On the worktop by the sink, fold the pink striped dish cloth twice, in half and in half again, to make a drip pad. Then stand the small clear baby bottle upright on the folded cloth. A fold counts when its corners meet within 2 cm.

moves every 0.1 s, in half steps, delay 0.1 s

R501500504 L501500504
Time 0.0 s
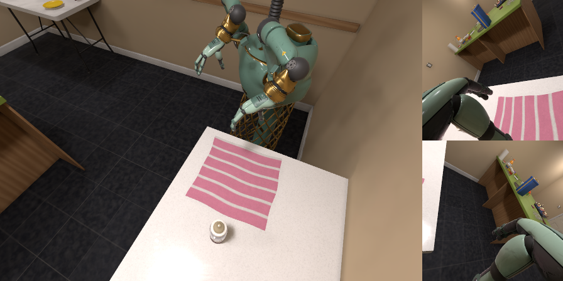C555 R500615413500600500405500467081t513490603i518589604m503589605e518575478 L528616348500600500595500533081t513510603i518411604m503411605e546575406

R501494504 L501494504
R501482504e499484496 L501482504e499484496
R503468503e499466496 L503466503e499466496
R503456503e499458496 L503454503e499458496
R503448503e499460496 L501448504e499458496
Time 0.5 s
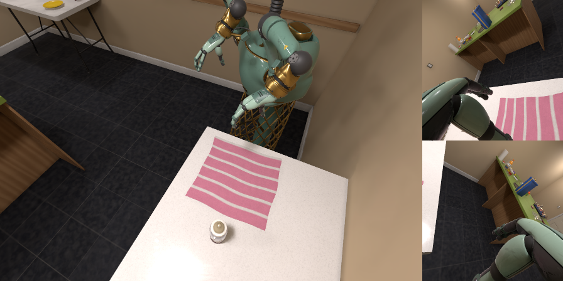C555 R500609413500600500405500467081t513490603i518589604m503589605e519571478 L529611348500600500595500533081t513510603i518411604m503411605e546571406

R501452504e499460496 L501452502e499460496
R501458502e499462496 L501456502e499460496
R501462502e497462497 L501460504e497460497
R501462504e497460497 L501462504e497460497
R501464504e497460499 L501466504e497460497
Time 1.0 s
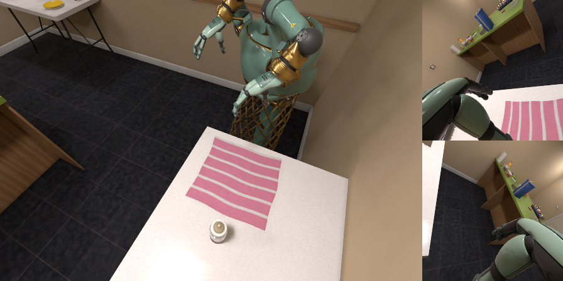C555 R500596413500600500405500467081t513490603i518589604m503589605e519558478 L528597348500600500595500533081t513510603i518411604m503411605e546557406

R501476504e496464499 L503474503e495464498
hold
hold
hold
hold
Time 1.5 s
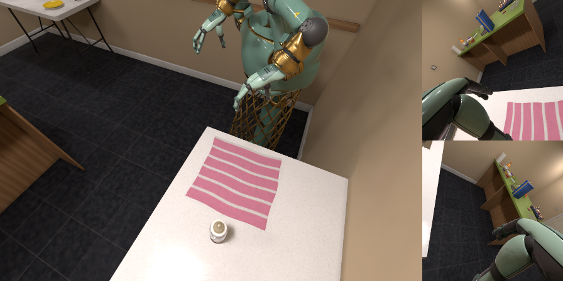C555 R500593413500600500405500467081t513490603i518589604m503589605e518553478 L529594348500600500595500533081t513510603i518411604m503411605e545553406

hold
R501522496500492500500t500505501i500495501m500494500 L498526501
R495550487500482500500t500512501i500488501m500488500 L493556498500502500500
R490572478500476500500i500487501m500488500 L489580493
R489584474498472501500t500512500i500489500m500488500 L486594490498502501500
R490590472498468501500t500511500i500489500m500488500 L486602490498504501500
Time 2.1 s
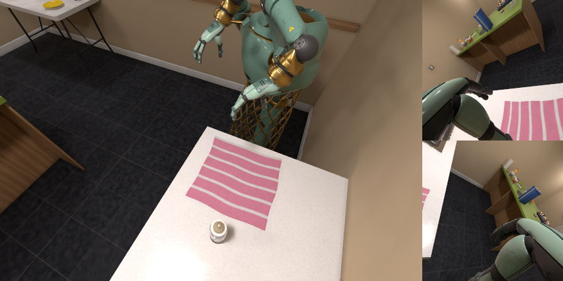C555 R498602410500600501410500457067t513499605i518578606m503579605e514555477 L527605347500600500595500532081t513510603i518411604m503411605e543554404

R492590471500468500500t500503500i500499500m500499500 L489602491
R492592471500468500500t500510500i500494500m500497500 L489602491500502500500
R493592473498468501500t500501500i500499500 L489602491500502500500
R490592472497468499500t500509499i500494499m500495499 L489602493498504501500
R490592472498468501500t500501500i500499500m500497500 L489602493
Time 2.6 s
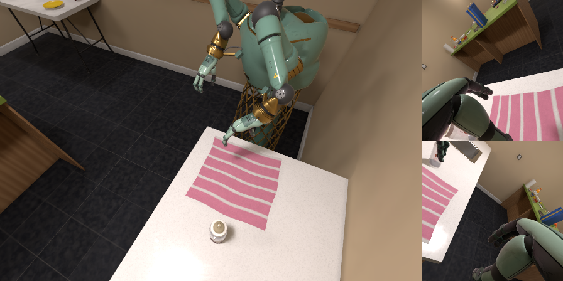C555 R495628401500600501427500432046t513511605i518569606m503571605e505564470 L523634343500600501596500529081t513510603i518411604m503411605e537560390

R488592472498468501500t500505500i500496500m500498500 L489602491500502500500
R490590472498470501500t500498500i500501500 L489600491500504500500
R493582467498478501500m500499500 L490596495
R495570466498488501500 L495588498
R498554471498494501500 L501570502
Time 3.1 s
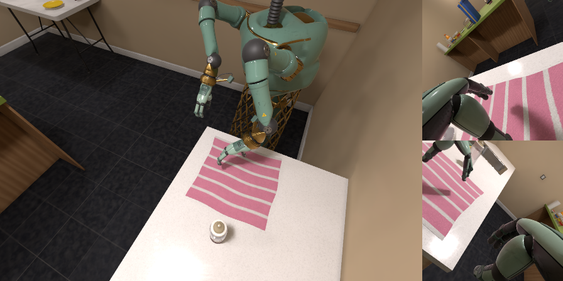C555 R493653392500600500448500414042t513513604i518567605m503568605e498581460 L519662340500600501597500526081t513510603i518411604m503411605e531575374

R501538478e498552475 L503548503
R501518491e495538487 L502524506
R501504502e498518494
Re501508496
hold
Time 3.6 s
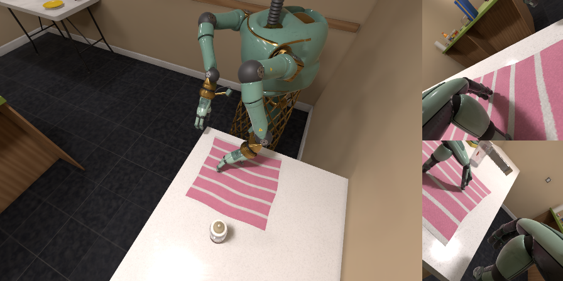C555 R492662386500600500451500413043t513512604i518568605m503567605e497590456 L519674340500600500597500526081t513510603i518411604m503411605e529585369

hold
L503500501
hold
R504500507 L503500503
hold
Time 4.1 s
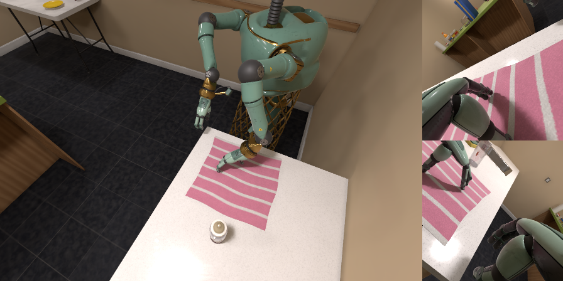C555 R492662386500600500451500413043t513512604i518568605m503567605e498590455 L519674340500600500597500526081t513510603i518411604m503411605e529585369

hold
hold
hold
L501502504
L501506504
L503508503
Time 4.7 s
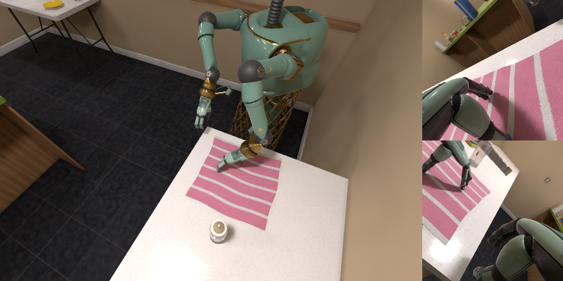C555 R492662386500600499451500413043t513512604i518568605m503567605e497590456 L519674340500600500597500526081t513510603i518411604m503411605e529585369

L503510503
L501510504
L501498504
hold
hold
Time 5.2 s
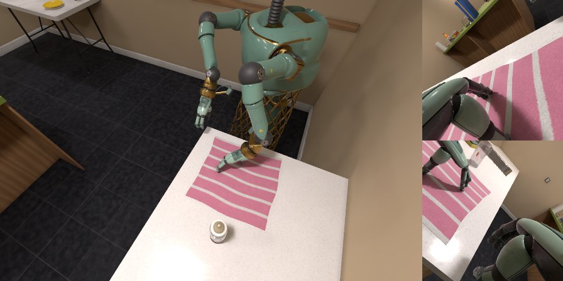C555 R493662387500600499451500413043t513512604i518568605m503567605e497590456 L519675340499600500597501526081t513510603i518411604m503410605e529586368

hold
hold
hold
hold
hold
L503502508
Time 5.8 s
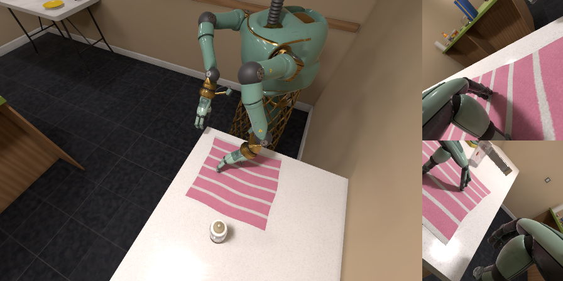C555 R492662386500600499451500413043t513512604i518568605m503567605e497590456 L519675340500600500597500526081t513510603i518411604m503410605e529586368

L501502523500504500500
L500502538500510500500
L498502549500512500500
L499502558500514500500m501502501
L499502559499514498500
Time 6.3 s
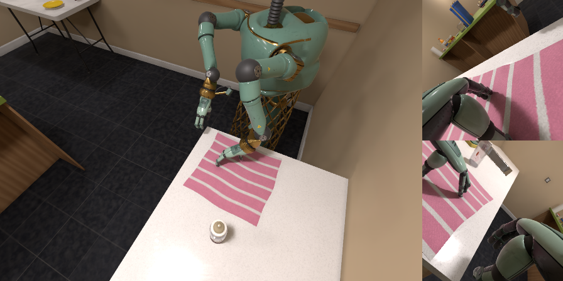C555 R492662386500600500451500413043t513512604i518568605m503567605e497590456 L519676350499600499598501518081t513510603i518411604m503409605e527585372

L499502559501514497500
L501502559502514499500
L501504557502514499500
L500504549501512497500m501502501
L501502540501510497500
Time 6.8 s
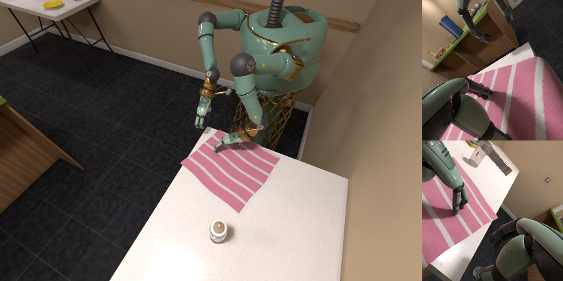C555 R492662387500600500451500413043t513512604i518568605m503567605e498590456 L518675363499600499600501507081t513510603i518411604m503409605e524585377

L501504523m501503501
hold
hold
Lm502503500
L501496502500500500500
L503478501501500497500
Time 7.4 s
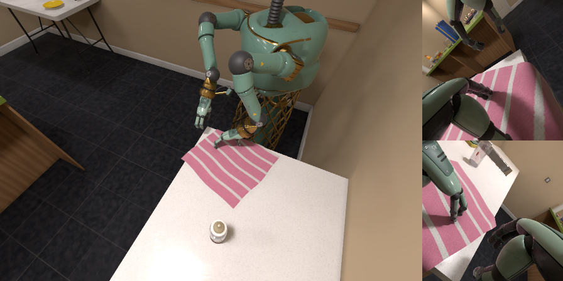C555 R492662387500600500451500413043t513512604i518568605m503567605e498590456 L518675366499600499600501504081t513510603i518411604m503410605e523584379

L506460500503500497500t500496501i500504501m500505500
L520462489501490497500t500489501i500512501m499511500
L531474474499478498500t500488501i500513501m499512500
L538486464500470500500t500487500i500511500m499512500
L543494458500466500500t500489500i500510500m499511500
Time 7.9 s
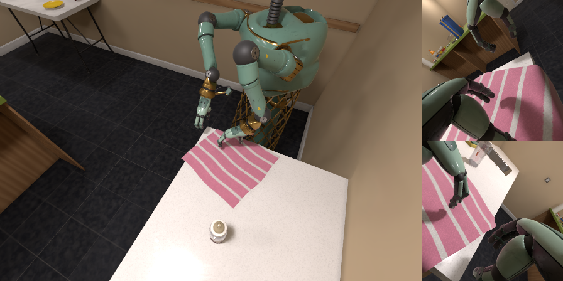C555 R492662387500600499451500413043t513512604i518568605m503567605e498590456 L521668363501600500599499512067t513501605i518422606m504422605e526577379

L544498455500464500500t500495500i500504500m500505500
L543498458499466498500t500494500i500504500m500505500
L543496460499466498500t500498500i500500499m500501500
L543496460497466499500t500492499i500505499m500503499
L543496458498466501500t500499500i500501500m500501500
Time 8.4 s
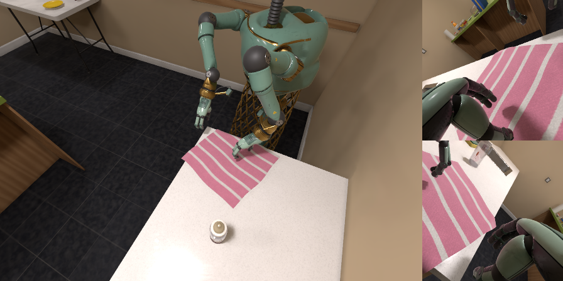C555 R492662386500600500451500413043t513512604i518568605m503567605e497590456 L533667351501600501590499544047t513490605i518430605m503432605e533576371

L543496458500466500500t500491499i500506500m500504499
L539496461499468498500t500501500i500500501m500500501
L537496466497472499500m500499500
L530498475497476499500i500498500
L521498482500482500500
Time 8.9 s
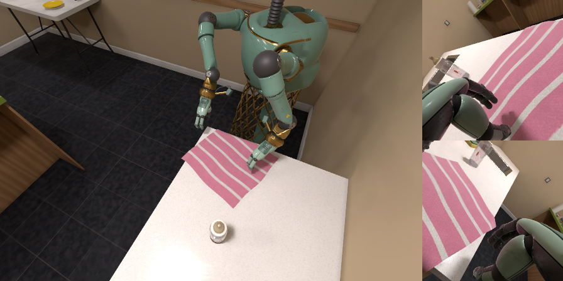C555 R492662386500600499451500413043t513512604i518568605m503567605e497590456 L544666339500600501573499568040t513486604i518433606m503433605e538576365

L512498492
hold
L501500504497500499500
hold
hold
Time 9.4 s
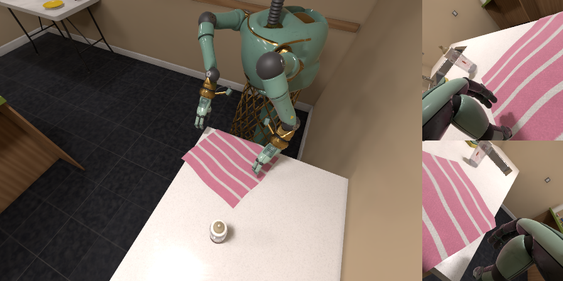C555 R492662386500600499451500413043t513512604i518568605m503567605e497590456 L546666336501600501567499574043t513488604i518433605m503432605e539576364

hold
hold
L501498504
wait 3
R515508482498506501500e508528480 L497500491499504503500
R527516461497510503500e516552467 L492500477497508503500
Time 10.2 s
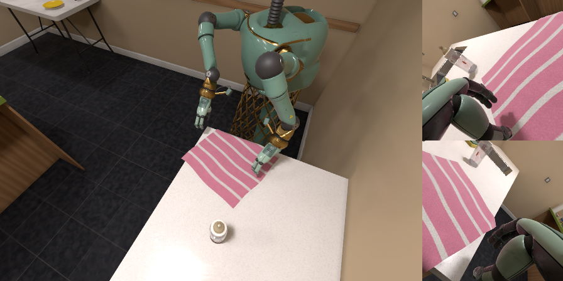C555 R493662385500600499449499414043t513512604i518568605m503567605e498592454 L546666335500600500568500573043t513488604i518433605m503432605e540577364

R531524455497512503500e521566463 L492506471497508503500
R529528456497510503500e517596475 L493514473498508505500e500526483
R520536472496508501500e513608489 L495524485497506503500e500532481
R504542494e512588498 L499534496e502534480
R500532506e510552503 L499526504
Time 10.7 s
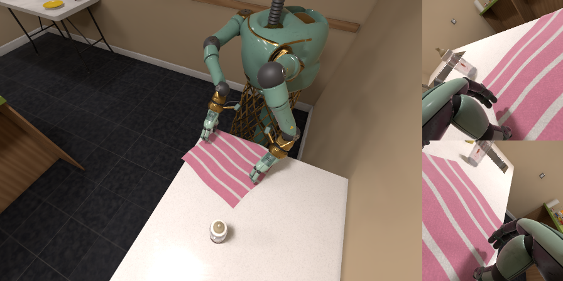C555 R499670375498600498442497418043t513512604i518568605m503567605e501610449 L544670329498600498572503569043t513488604i518433605m503432605e541581361

L500510506
R502502506
L503500503
hold
hold
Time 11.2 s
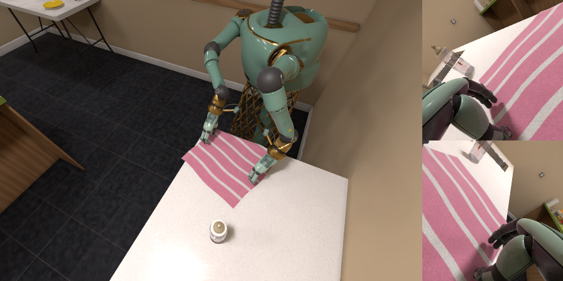C555 R499673375498600497443496418043t513512604i518568605m503567605e502616450 L544673329498600498572503569043t513488604i518433605m503432605e541584359

hold
R502502506 L501502504
R502506506 L501506504
R502508506e509516495 L501508504
R502508506e509518495 L501508504
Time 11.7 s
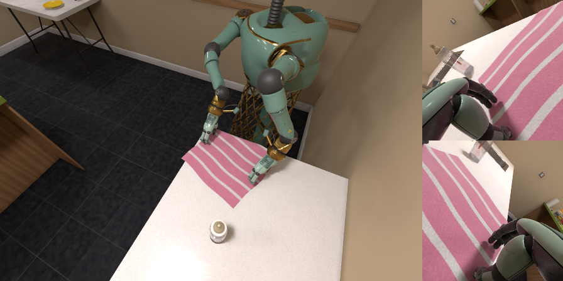C555 R499674375498600497443496418043t513512604i518568605m503567605e502618450 L544674329498600498572503569043t513488604i518433605m503432605e541585358

R502508506e509516495 L501508502
R501508504e511514494 L501508502
R501510504e511514496 L501510504
R501498504e504498494 L501498502
R501498502 L500498500t501502501
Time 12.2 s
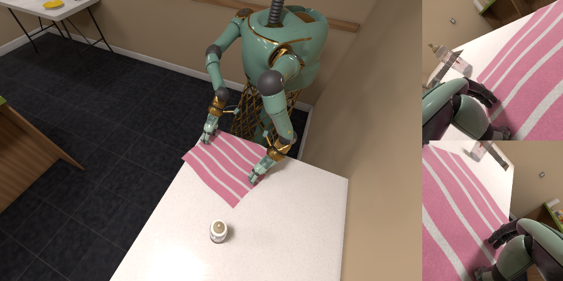C555 R499675376498600497443497418042t513513604i518568605m503567605e503620450 L544675330498600498572503569042t512487604i518433605m503432605e541586358

hold
hold
Lt500499500
hold
hold
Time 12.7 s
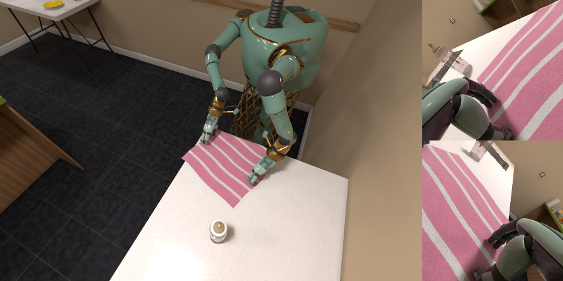C555 R499675375498600497443497418043t512511604i518568605m503567605e503619450 L544675329498600498572503569044t513489605i518433605m503432605e541586358

R502502506 L503502503
R501504504 L501504504
R501508504 L501506504
Rt500499501
hold
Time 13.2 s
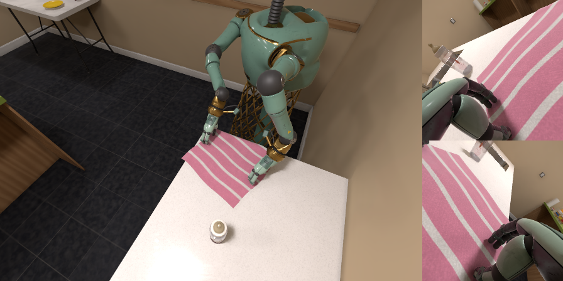C555 R499675375498600497443496418042t513513604i518568605m503567605e503619450 L544675330498600498572503569042t512487604i518433605m503432605e541586358

R501506502t500502501i500496500m500496500 L500508500t500498500i500504500m500504500
Rt500505500m500498500 Lt501495500m500502500
Rt500502500m500497500 L500506500t500498500m500503500
Rt500507499i500496500m500498500 Lt501493500i500504500
Rt501514497i500492499m500495499 Lt502486498i500508499m500504499
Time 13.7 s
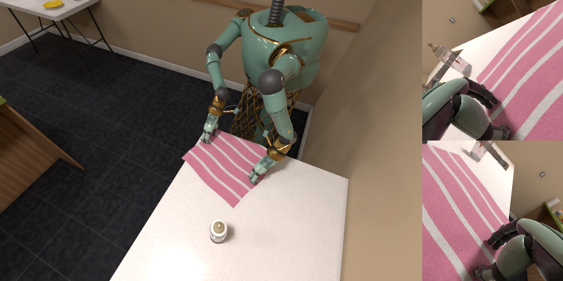C555 R499675376498600497443497418037t513515605i518564605m503564605e503619450 L544675330498600498572503569038t512486604i518436605m503435605e541586358

Rt500501500i500501500m500499500 Lt502479495i500512497m500506498
Rt500500501i500499500m500497500 L499504498t500499500i500501500m500501500
R500506500t500501500i500498500m500499500 Lt500498500i500503500m500503500
Rt500498500i500501500m500501500 L501502504t499507502i500496501m500498501
R502506506t501507499i500496499m500498500 Lt500500501i500501500m500500501
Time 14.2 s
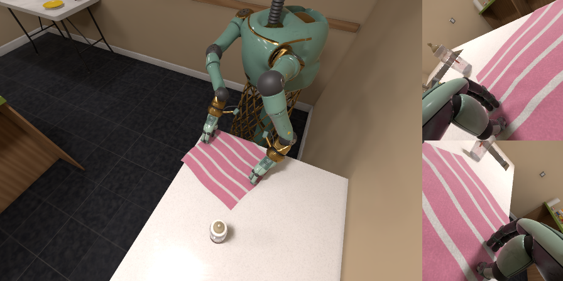C555 R499675375499600497443497418028t513520604i518559605m504561605e504619450 L543676329498600498572503569019t513474602i518444604m503440604e541586358

Rt500499500i500500501m500500501 Lt500498500i500502500m500501500
Rt500505500i500495500m500498500 Lt500500501i500502500m500501500
R501506502t501512497i500491498m500495498 L501506502t500498500i500503500m500502500
Rt502518495i500487496m500493498 Lt501492498i500506498m500504499
Rm500493498 Lt502486496i500510497m500506499
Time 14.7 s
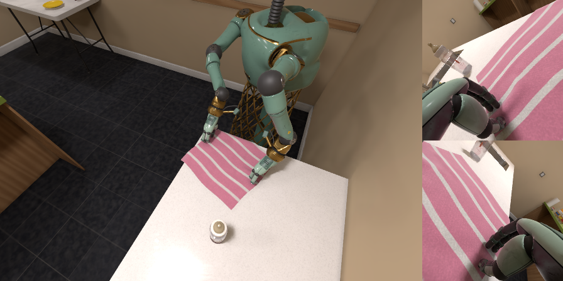C555 R499676375498600497443497418010t514531601i518551603m504556604e503620450 L544676329498600498572503569014t513471602i518447604m503441604e541587358

R502504499t501510497i499494498m500495499
R503504503t500503500i499497500 L503504503t500494498i500505499
Rt499499502i500500501m500500502 Lt499500501i500501501m500501501
R504504505t499497502i500500501 Lt499503501i500500501m500499501
Rt499496502i500500501 L504506505t499504502i500499501m500499501
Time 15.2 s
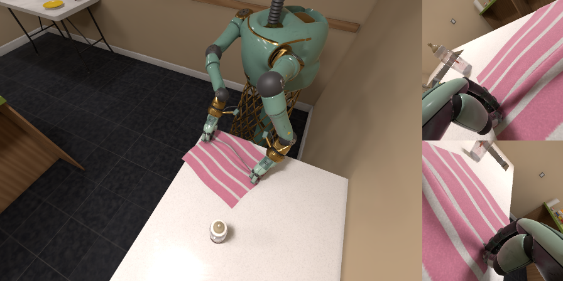C555 R498676375498600497443496418001t514536601i517548603m504552603e503620450 L543676329497600498572504569003t514464601i518451603m503446604e541587358

Rt499496502i500501501m500500501 Lt500502501i500501500m500501501
R501508504t499495502i500502501 L503506503t500498500i500503500
Rt499495503i501501502m500498502 Lt501494498i499505499m500503500
Rt499494502i500504501m500502501 Lt501489496i499508497m500504499
R503508503t500503499i500498499m500499500 Lt501489496i499509497m500505499
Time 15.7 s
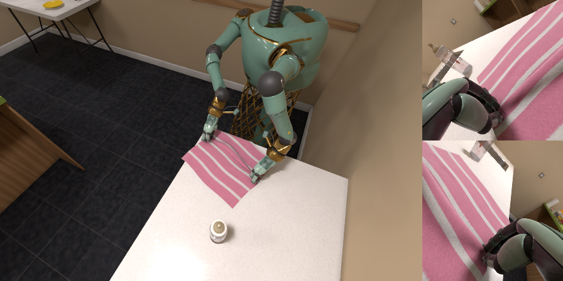C555 R498676375498600496443496418003t513534603i517548604m504551604e504620450 L543676329497600497572504569002t514464602i517452604m503448604e541587358

R503508503t501511496i500492497m500496499 Lt501489496
Rt502514494i500490496m500494498 Lt501489495
Lt502488495i500510496m500503499
Ri499491497
Rm500499500 L503506501m500503499
Li499511496
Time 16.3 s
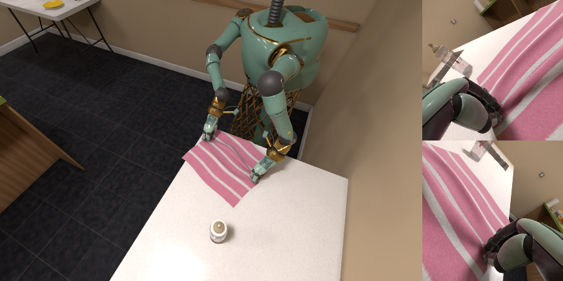C555 R499676375498600497443496418000t513537602i518547604m504546603e504620450 L544676329497600497572504569000t514464602i518453604m503450604e541587357

Rt502513495m500499500 Lt501487495
R501508504i499490496
Rm500498499 Lm500503499
Rt502513494
R500500500500500500500 L500500500500500500500m501504499
Lt502486494i500512496
Li500512495
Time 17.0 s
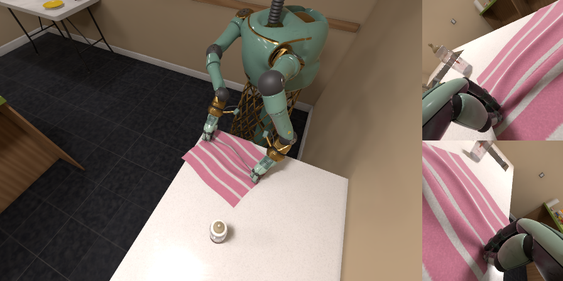C555 R499676375498600496443496418000t512538602i517547604m503546603e504620450 L543675329497600498572504569000t513464603i517452605m504451604e541586358

Ri500489496
Li499512495m500504499
R502498506 L501498504
Rt502513494
Lt501485493
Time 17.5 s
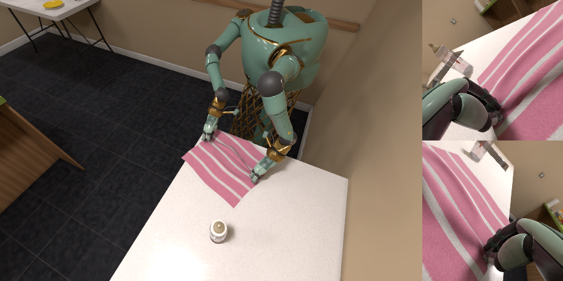C555 R498676375498600496443496418000t513538602i519546604m503546603e503619450 L543675329497600498572504569000t514464603i518453605m504452604e541586358

Li499513495
hold
R502502506t502511496i498491497m500498500 L501502504t501487494i499511495
R502508506t501502499i498497499m500501501e509516497 L504508505t500495498i499505498m500501500
R503510508t500493502i499503501m500503502e509520497 L504510505t499504501i499498500m500498501
R500510506502502499500t501490502i500505501m500504502e511514494 Lt499508502i500496501m500497501
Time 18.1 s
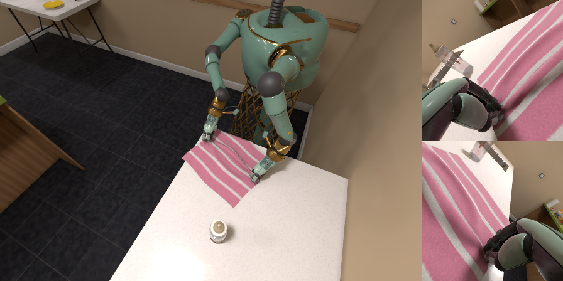C555 R499676375498600496443495418000t512538602i518546605m503547604e503621450 L544675329496600497572504569000t514464603i518453605m504452604e541587357

R499510504t501489502i500505500m500504501 L503510501501500497500t499509502
Rt501490502i500505501m500504501 Lt499509502i500496501m499497501
Rt501484502i500510501m500509501 L500510500t499515501i500491500m499492501
Rt500483502i500511501m500510501 Lt499516501i500489500m499491501
Rt500482502i500510500m500509501 Lt499517501i500489500m500491501
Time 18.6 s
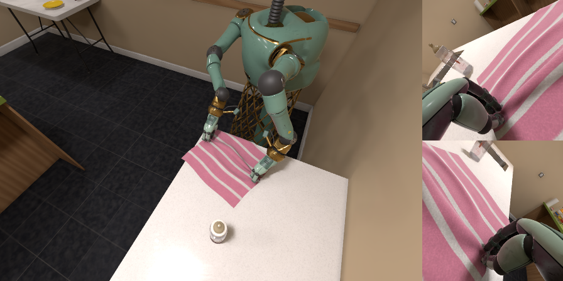C555 R499676375498600496442496418007t513531603i518551605m503551605e504621450 L544675329497600497572504569007t513469603i518450605m503449605e541587358

Rt500484502i500507500m500506501 Lt500515502m500493501
Rt500478501i500510500m500511501 Lt500520501i500489500m500488501
Rt500477501 Lt500520501
Rt500476501m500511501 Lt500521501i500493500m500490500
Rt500478501i500499500 Lt500511501i500499500m500496500
